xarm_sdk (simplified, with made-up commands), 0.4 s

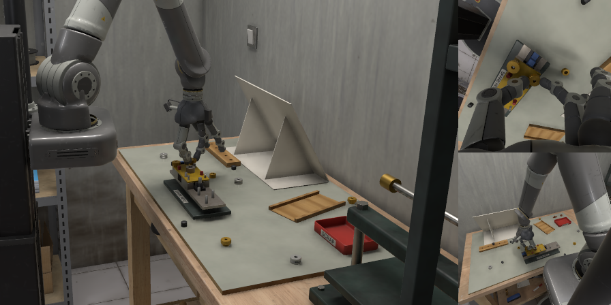R 407 212 109, 0 1 -100, 77 64 1, 19, tips 0 -22 175, 30 110 168, 0 20 177, -30 110 168. Base. Camera 55 -1498 707, 25 91 -32, 97 -25 3
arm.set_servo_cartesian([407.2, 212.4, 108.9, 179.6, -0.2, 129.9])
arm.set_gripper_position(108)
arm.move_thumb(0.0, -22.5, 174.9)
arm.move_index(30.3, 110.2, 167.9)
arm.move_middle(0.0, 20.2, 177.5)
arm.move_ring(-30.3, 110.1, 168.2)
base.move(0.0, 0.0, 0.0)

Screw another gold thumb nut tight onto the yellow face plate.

arm.set_servo_cartesian([407.2, 212.5, 108.8, 179.7, -0.2, 97.3])
arm.set_gripper_position(25)
arm.move_thumb(0.0, -14.1, 172.1)
arm.move_index(30.3, 97.4, 174.8)
arm.move_middle(0.0, 7.0, 173.2)
arm.move_ring(-30.3, 97.3, 175.1)
